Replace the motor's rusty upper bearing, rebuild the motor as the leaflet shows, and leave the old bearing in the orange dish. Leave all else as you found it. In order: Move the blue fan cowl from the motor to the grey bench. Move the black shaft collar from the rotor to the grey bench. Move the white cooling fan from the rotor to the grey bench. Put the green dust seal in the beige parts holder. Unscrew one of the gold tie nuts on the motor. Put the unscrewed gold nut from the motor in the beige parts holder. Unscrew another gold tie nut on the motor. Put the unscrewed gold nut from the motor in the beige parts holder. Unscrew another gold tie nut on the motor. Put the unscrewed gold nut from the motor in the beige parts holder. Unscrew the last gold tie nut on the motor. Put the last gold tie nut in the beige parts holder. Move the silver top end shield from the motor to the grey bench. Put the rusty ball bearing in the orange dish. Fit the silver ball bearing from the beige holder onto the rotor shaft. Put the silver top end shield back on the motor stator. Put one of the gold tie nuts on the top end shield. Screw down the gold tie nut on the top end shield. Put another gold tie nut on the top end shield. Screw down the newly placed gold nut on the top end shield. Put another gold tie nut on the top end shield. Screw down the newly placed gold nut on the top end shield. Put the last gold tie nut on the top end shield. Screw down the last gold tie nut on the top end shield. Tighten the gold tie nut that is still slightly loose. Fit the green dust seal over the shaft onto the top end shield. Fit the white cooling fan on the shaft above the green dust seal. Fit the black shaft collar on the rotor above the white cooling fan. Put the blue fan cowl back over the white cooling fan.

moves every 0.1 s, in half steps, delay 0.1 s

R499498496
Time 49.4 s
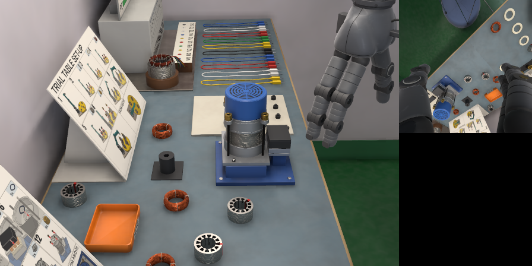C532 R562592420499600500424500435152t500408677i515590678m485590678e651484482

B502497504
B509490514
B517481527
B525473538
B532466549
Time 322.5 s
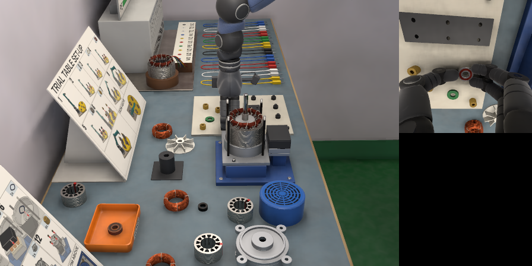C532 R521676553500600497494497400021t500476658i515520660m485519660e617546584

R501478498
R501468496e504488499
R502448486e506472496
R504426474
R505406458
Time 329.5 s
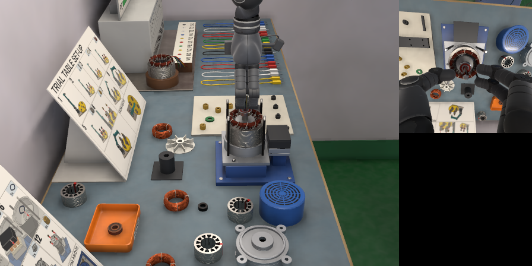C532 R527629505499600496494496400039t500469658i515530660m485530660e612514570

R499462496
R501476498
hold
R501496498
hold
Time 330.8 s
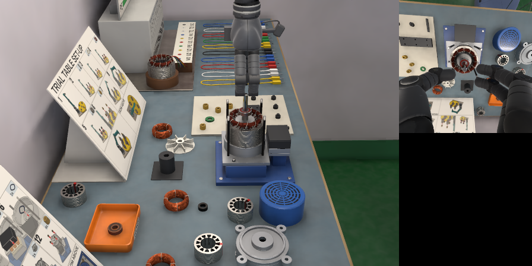C532 R527623505500600496494496400039t500469658i515530660m485530660e613511569

Rt500497503i500502503m500502503
Rt500487511i500515512m500515512
Rt500466519i500537519m500537519
Rt500452516i500545515m500545515
Rt500458507i500538506m500538506
Rt500475499
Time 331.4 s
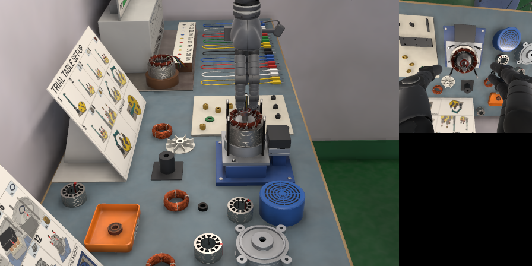C532 R527623505500600496494496400135t500420679i515578680m485578680e613511569

Rt500488497i500513498m500513498
hold
Ri500504499
R502494492t500508500i500491500m500491500
R502488480t500513500i500488500m500488500
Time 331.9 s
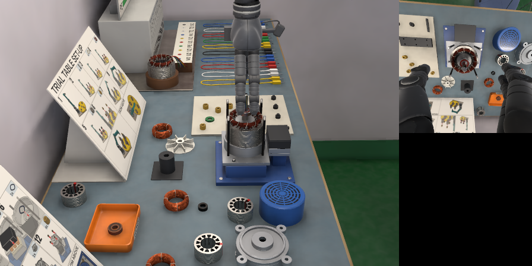C532 R527623505500600496494496400152t500411677i515588679m485588679e613511569

R501476458t500512500i500489500m500489500
R501462433t500509499i500490499m500490499e476472469
R502456410502498501500t500506500i500491500m500496500
R503456394t500505500i500497500m500496500
R503472387t500498501m500499500e448476447
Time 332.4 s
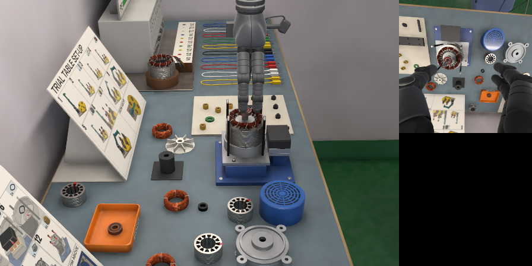C532 R527614485499600498495497400123t500426677i515571678m485573678e605503559

R504490384501500498500t500499501i500497500m500495500e439482442
R505516388t500502500i500498500m500498500e430500444
R504546396500500500500t500503500e425518451
R503568406t500507500i500496500m500495500e422534456
R502580415t500500499i500500499m500499500e421544458
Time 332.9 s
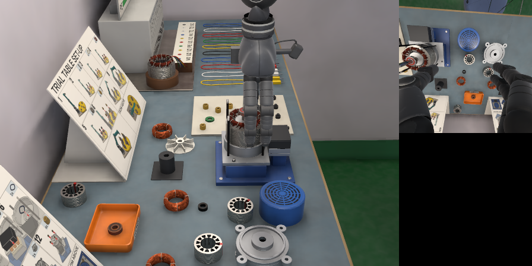C532 R527622456500600499494499400119t500428677i515570678m485569678e585503543

R504584417t500504500i500497500m500496500
R505586420500500500500t500498499i500502500m500502500
R503586419
R502584421499498502500e429554439
R504574430
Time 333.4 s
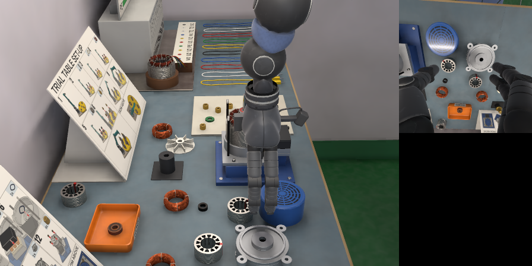C532 R527646434501600500495500400119t500428676i515570678m485569678e562516526

R504562442499500502500
R503546459
R502528473
R503512484
hold
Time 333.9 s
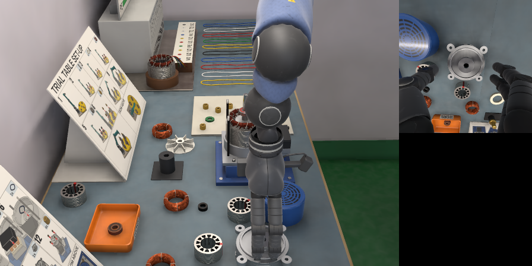C532 R528658424500600500495500400119t500428676i515570678m485569678e553525518

hold
R501498498
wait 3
R501500498
hold
R501498498
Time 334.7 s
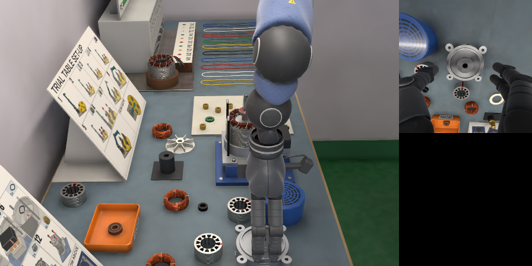C532 R527658424500600500495500400119t500428676i515570678m485569678e553525518

hold
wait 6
R503512499502500501500
R502528501
R503544499e485530493
R503552499e483536493
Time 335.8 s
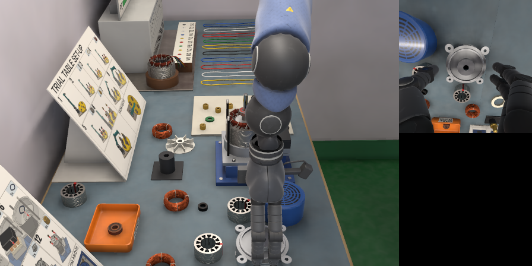C532 R528664424500600500495500400119t500428676i515570678m485569678e551529517

R503542499e488530498
R501526496e492524499
hold
R501500498
hold
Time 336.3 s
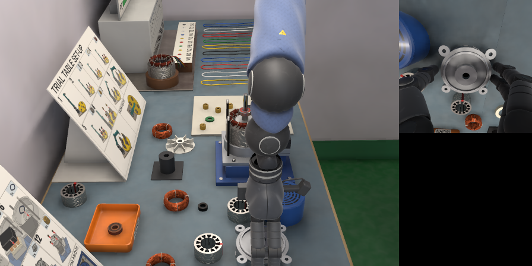C532 R528671424500600500495500400119t500428676i515570678m485569678e549533516

hold
Rt500507500i500496500m500496500
hold
Ri500496500m500496500
Ri500496500m500496500
Ri500496500m500496500
Rt500501500i500496500m500495500
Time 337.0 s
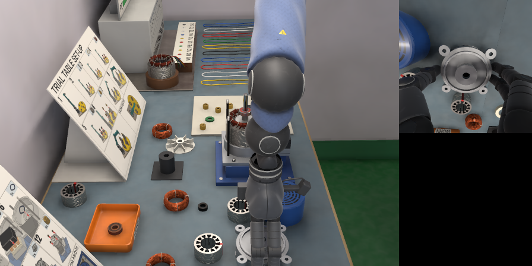C532 R528671424500600500495500400107t500435676i515565678m485564678e549533516

Rt500503500i500495500m500495500
Rt500503500i500495500m500495500
Rt500503500i500495500m500500499
Rt500503500i500501500m500501500
Rt500510500i500492500m500492500
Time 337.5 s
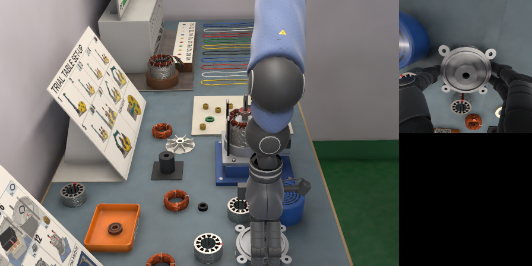C532 R528671424500600500495500400100t500438676i515561678m485560678e549533516

Rt500521500i500482500m500482500
Rt500531497i500474498m500474498
hold
R503496499t500532496i500473498m500474498
R503488499500502500500
R501476498
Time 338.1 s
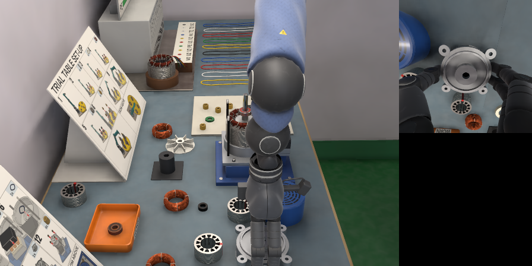C532 R528670424500600501494501400096t500440676i515559678m485558678e549533516

R501462496
R500450506
R500440525
R499434548e545454548
R500430571e559452563
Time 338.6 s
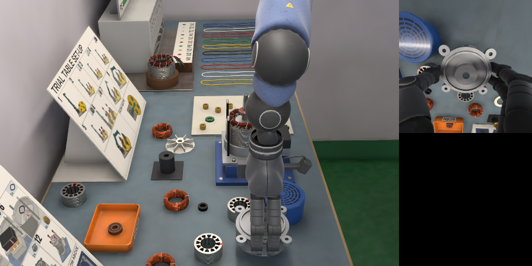C532 R528656430500600500494500400096t500440676i515559678m485558678e557523523

R498428584e569454573
R500428586e573458568
R498428585e575460566
R498428585e577464562
R497426587e578466559
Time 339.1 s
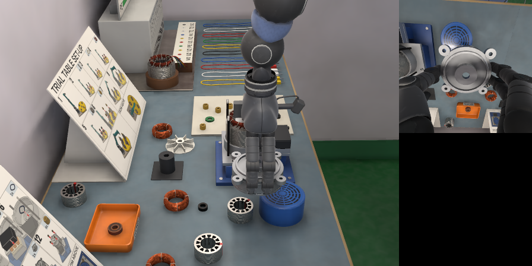C532 R527637455499600500494500400096t500440676i515559678m485558678e578511542

R498428585e576470552
R498426585503500499500e575470547
R498428585e573472540
R498434590e573478540
R498444596e571486542
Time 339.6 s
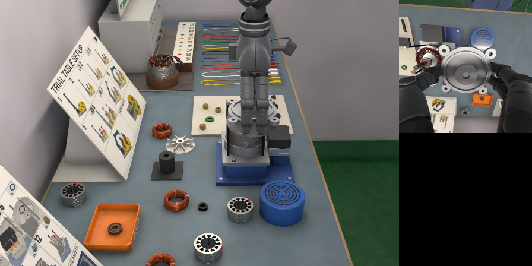C532 R527618480500600500494500400096t500440676i515559678m485558678e600503556

R498460598e567476528
R498480596e560472515
R498498579e543492518
R499516554e520514521
R498532531e501522517
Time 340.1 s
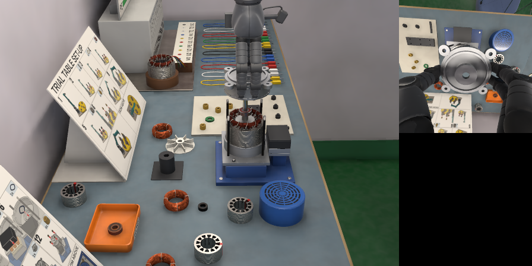C532 R527615504500600500494500400096t500440676i515559678m485558678e614500562

R501542511e490526511
R503540499e487524508
R502528494e489518507
R502514494
hold
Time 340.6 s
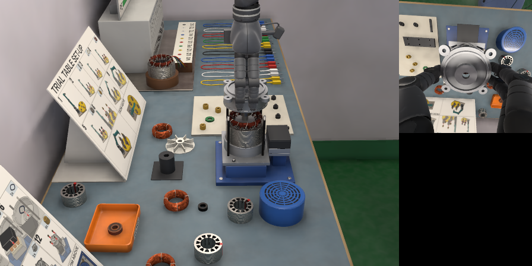C532 R527625506500600501494501400096t500440676i515559678m485558678e612505564

hold
R501494498
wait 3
R501494496
R502494494
hold
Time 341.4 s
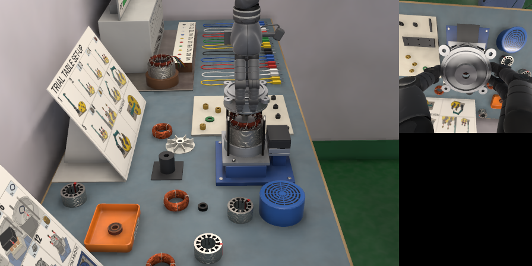C532 R527625506500600501494501400096t500440676i515559678m485558678e612505564

hold
hold
R501496498
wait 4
R501502496500498500500
R501508496500496500500
R501514496
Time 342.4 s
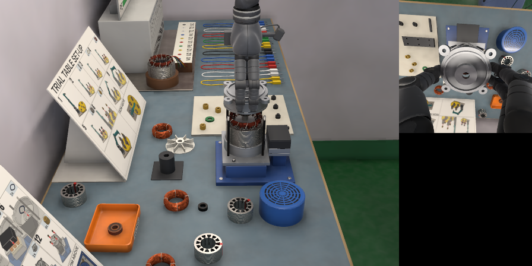C532 R527626505500600501495501400096t500440676i515559678m485558678e611505564

R501516496
R501518496
R501518496
R503516497
R503516499e495510503
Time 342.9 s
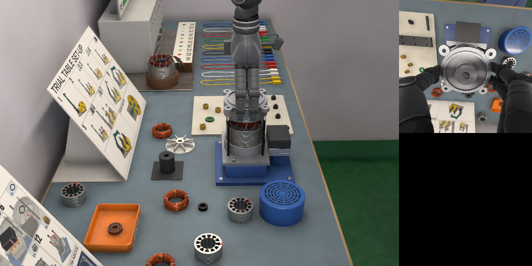C532 R527632505500600501496501400096t500440676i515559678m485558678e609509565

R501514498
R501510496
R501504496
hold
hold
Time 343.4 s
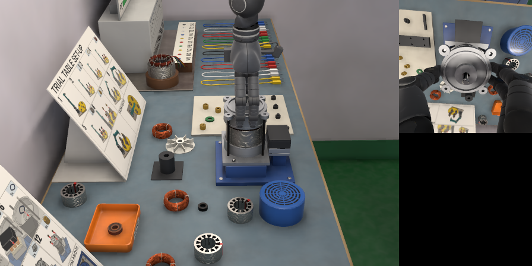C532 R527636505500600501496501400096t500440676i515559678m485558678e608510565

hold
R503502497
R503510497
R501514498
R501512498
hold
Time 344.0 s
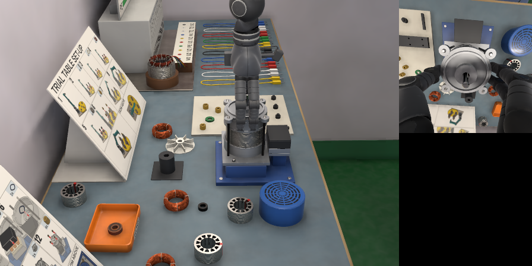C532 R527639505500600501496501400096t500440676i515559678m485558678e607512566

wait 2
R501500496t500516500i500486500m500487500
Rt500500501i500500501m500500501
Rt500499500i500502500m500501500
Rt500498500i500503500m500503500
Rt500497500i500503500m500504500
Rt500494500i500506500m500506500
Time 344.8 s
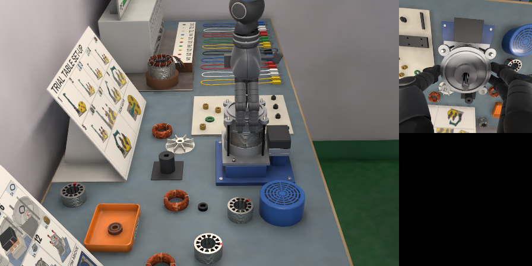C532 R527639505500600501496501400102t500437677i515562678m485561678e606512566

Rt500495500i500504500
Rt500498500
Rm500501500
Rt500501500
R501492498
R501482498
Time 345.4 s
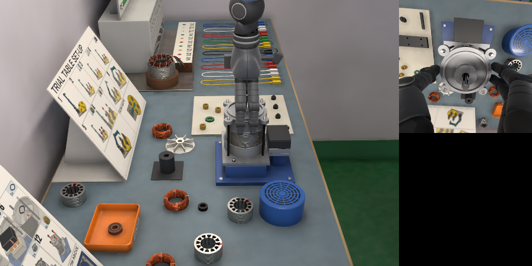C532 R527639505500600501496501400111t500433677i515566678m485566678e607512566

R501464496
R501442496e521470494
R501432498e523466493
R501436498e519472493
R501450498
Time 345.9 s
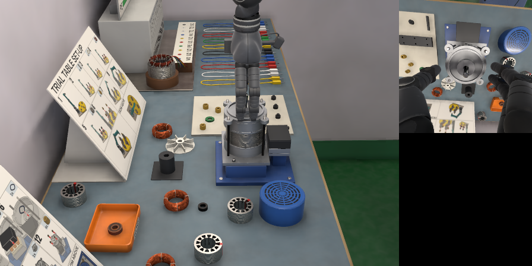C532 R527627505500600500496500400110t500433677i515566678m485566678e612504564

R499466497
R499482496
R501492496
hold
hold
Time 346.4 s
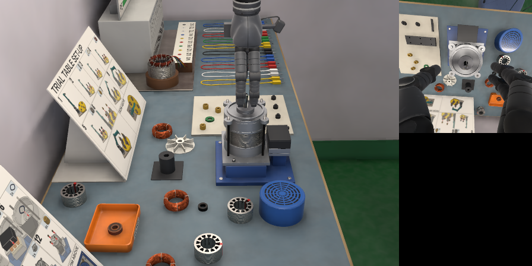C532 R527621505500600501496501400110t500433677i515566678m485566678e613502563

R500488500500492500500t500504500i500497500m500496500
R499478504500482500500t500512500i500489500m500489500
R494474519500468500500m500488500
R488476536500456500500t500508500i500489500m500488500e518490502
R485486546500456500500t500504500i500489500m500488500e516494503
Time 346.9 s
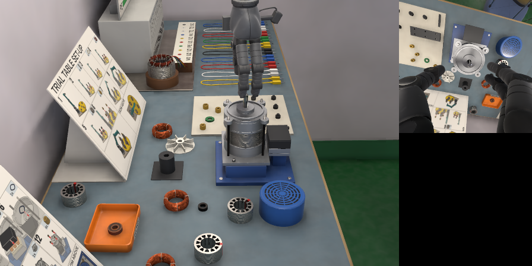C532 R525616510500600500519500402088t500444677i515555678m485554678e616500563

R482496551500458500500t500504500i500489500m500488500e511500506
R481504553500458500500t500505500i500488500m500488500e506506508
R483510553500458500500t500510500i500488500m500488500e504508508
R484516550500458500500t500512500i500488500m500488500
R485524548500456500500t500512500i500487500m500488500
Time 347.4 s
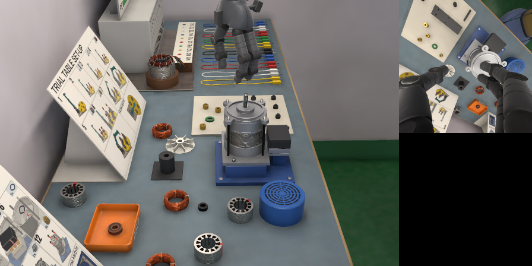C532 R520618525501600499557499418060t500455677i515537679m485536678e618501565

R486530544500456500500t500512500i500487500m500487500e491538522
R485532539501458503500t500512500i500487500m500487500e491546527
R487536540501460503500t500512500i500493500m500494500
R487536540500460500500t500513500i500494500m500494500
R488534538500460500500t500503499i500496499m500497499e486542517
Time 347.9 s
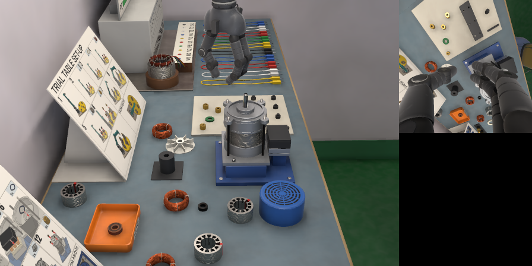C532 R516629538501600498585498448026t500473677i515522679m485521678e615509569

R486534537502458501500t500510497i500488497m500489497e487548521
R487536540502458501500t500502499i500498499m500498499e487534513
R487536540500460500500t500512497i500493498m500493498
R487534540500460500500t500499501i500504501m500504501e487538513
R487534540502460501500t500502500i500498500m500499500e489544515
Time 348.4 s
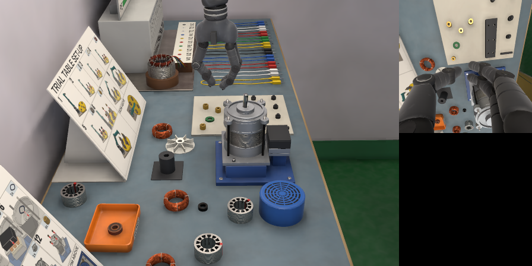C532 R512639550502600499599497485009t500483674i515514677m485514676e612518572

R489536541502460501500t500497502i500504501m500504501
R488536538500458500500i500503501m500503501e485536508
R485534539502458501500e486544512
R487536540502460501500
R486534537500460500500e484534505
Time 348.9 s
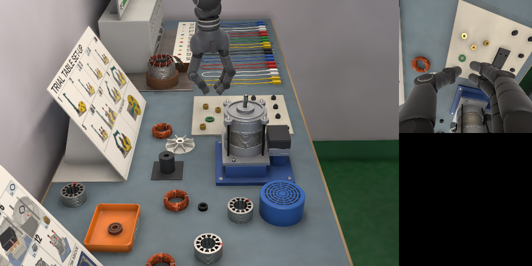C532 R508650562503600500597497525016t500480676i515518678m485518678e608527574

R487534540500458500500e486546510
R487536540502458501500
R487536540501460503500
R488532536502462501500e487540506
R489528534502464501500e487542506
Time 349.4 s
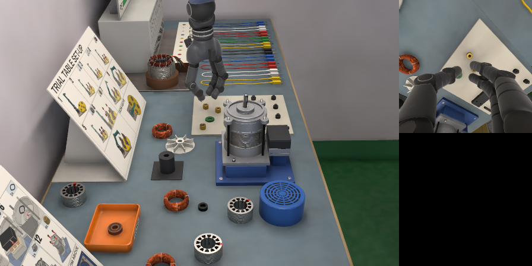C532 R504660574503600501580497560016t500480676i515518678m485518678e605536576

R492522525502474501500e491530503
R496510513502484501500e490516499
R499502504e492508498
R501498498e494506498
hold
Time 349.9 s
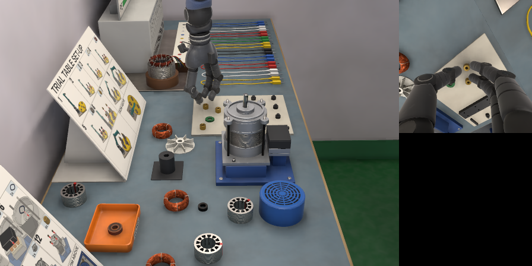C532 R503664578503600502570496571016t500480676i515518678m485518678e603539576

hold
hold
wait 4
R503500497500488500500
R506508494499476502500e502518507
R506518494499476502500e504538514
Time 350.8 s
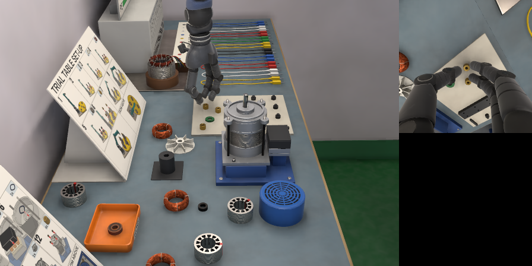C532 R503665578503600503566496575016t500480676i515518678m485518678e604540577

R506524496500482500500
R503522499500490500500
R501514496
hold
hold
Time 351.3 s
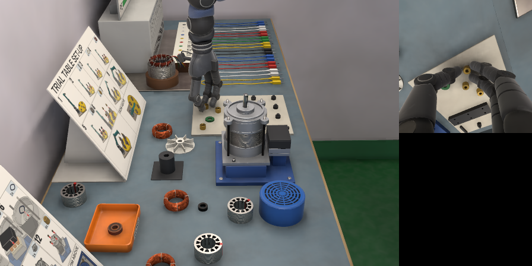C532 R504671578502600503557497582015t500481676i515518678m485518678e604544578

Rt500499501
hold
Rt500502501i500496500m500497500
Rt500504500i500495500m500496500
Rt500505500i500495500m500496500
Rt500505500i500495500m500496500
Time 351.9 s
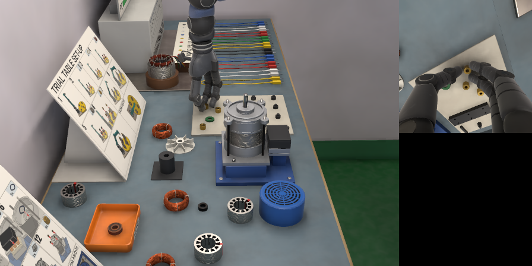C532 R504671577502600502557497582010t500483677i515515678m485516678e604544578

R503500499t500505500i500495500m500496500
Rt500499500i500499500m500495500
Rt500501499i500498499m500499500
Rt500504498i500496498m500499499
Rt500507498i500495498m500498499
R501494498
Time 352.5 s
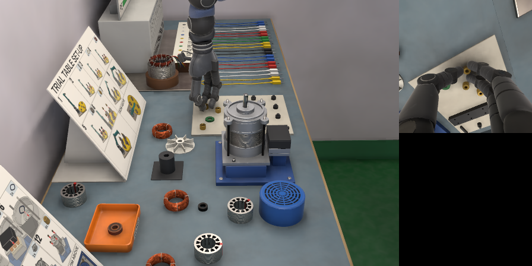C532 R504671578502600502557497582005t500485676i515512678m485512678e605545578

R501486498m500497499
R501476496i500495498
R502466492500498500500
R507450479500490500500
R511436459500478500500
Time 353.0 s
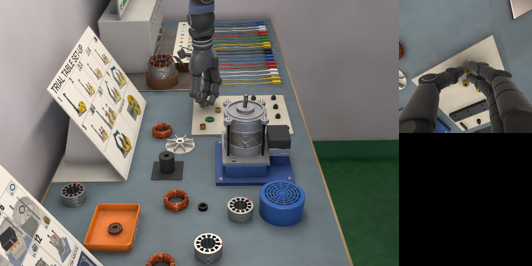C532 R504665577502600502556497583003t500487676i515513678m485512678e606541578

R513424433500464500500
R517418415501452498500
R521416408501448498500
R521418408498448499500e508444482
R521418408498448499500
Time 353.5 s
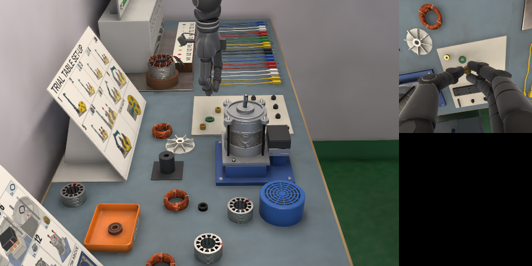C532 R508645557500600504519496598003t500487676i515513678m485512678e611525575

R520416406499446497500
R520418404499446497500
R520426404499448497500
R521448402499450497500
R521474402499454497500e488472477
